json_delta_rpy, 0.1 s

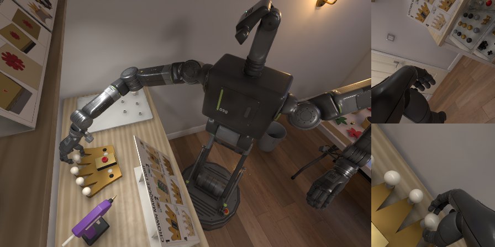R 489 -587 60, 0 0 -100, 96 -27 0, 38, tips 15 20 125, 24 73 126, 7 73 126, -10 40 66, -21 39 59. L 114 434 162, 36 27 -89, -77 63 -11, 60, tips 15 -9 124, 21 -84 125, 4 -84 125, -12 -85 122, -27 -84 111. Base. Camera 632 90 896, -58 -31 -75, -53 85 5

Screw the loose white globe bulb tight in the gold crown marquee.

{"right": {"position": {"x": 0.1, "y": -1.0, "z": 0.4}, "grip": 0.31, "thumb": {"thumb_x": -0.1, "thumb_y": 4.7, "thumb_z": 0.0}, "index": {"index_x": 0.0, "index_y": -7.8, "index_z": 0.0}, "middle": {"middle_x": 0.0, "middle_y": -6.3, "middle_z": 0.0}}}
